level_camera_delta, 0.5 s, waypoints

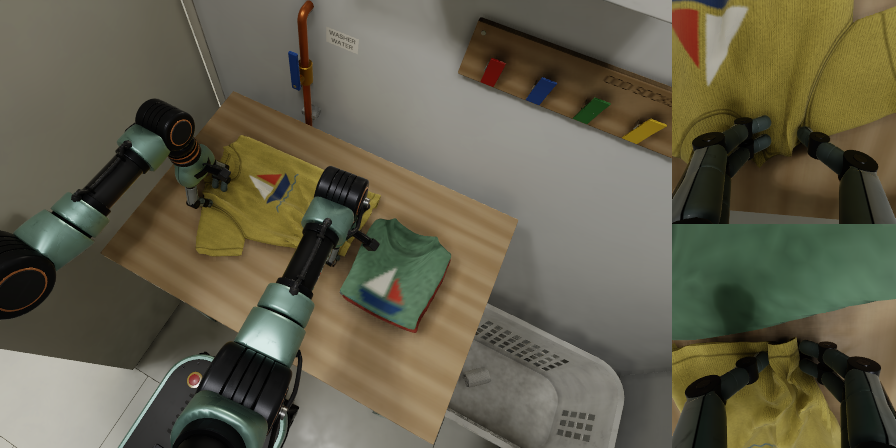R 20 791 300, 0 100 1, -55 1 -83, 31, tips 0 -24 143, 12 24 145, -12 24 145. L -256 790 421, 9 100 -2, -43 2 -90, 28, tips 0 23 145, 12 -22 146, -12 -22 146. Base. Camera 1608, 2 91 40, 100 -2 0

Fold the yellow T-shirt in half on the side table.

R502501502499500500495t500499501i500500501m500500501 L501503501500500500472t500484496i500513498m500513498 B500500500
